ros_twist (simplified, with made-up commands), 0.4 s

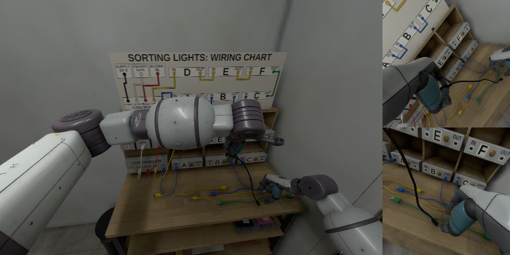R 609 -366 57, -2 29 -96, 99 11 1, 15, tips 21 33 153, 23 82 155, 9 54 93. L 597 -150 318, 4 17 -99, -97 22 0, 0, tips 25 -45 132, 27 -73 134, 9 -55 79. Base. Head 0 29. Camera 156 0 695, 88 0 -48, 0 -100 0

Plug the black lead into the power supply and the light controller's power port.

right_twist: {linear: {x: -0.016, y: 0.006, z: -0.005}, angular: {x: 0.21, y: -0.15, z: -0.11}}
right_gripper: {position: 0.014}
right_thumb: {thumb_x: 0.000, thumb_y: -0.001, thumb_z: 0.000}
right_index: {index_x: 0.001, index_y: 0.004, index_z: 0.000}
right_middle: {middle_x: 0.000, middle_y: 0.003, middle_z: 0.000}
left_twist: {linear: {x: 0.000, y: 0.000, z: 0.000}, angular: {x: 0.00, y: 0.00, z: 0.00}}
left_gripper: {position: 0.000}
left_thumb: {thumb_x: 0.000, thumb_y: 0.000, thumb_z: 0.000}
left_index: {index_x: 0.000, index_y: 0.000, index_z: 0.000}
left_middle: {middle_x: 0.000, middle_y: 0.000, middle_z: 0.000}
cmd_vel: {linear: {x: 0.000, y: 0.000}, angular: {z: 0.000}}
head: {pan: 0.00, tilt: 0.00}
